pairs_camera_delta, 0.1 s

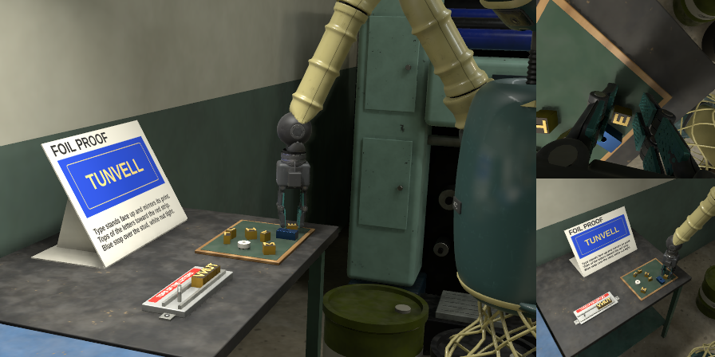R 60 102 1811, -3 98 22, 100 1 7, 33. Base. Camera 536, 2 -98 -22

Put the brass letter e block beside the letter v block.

position x=+0 y=+5 z=+1 | base forward=+0 left=+0 turn_left=+0.0
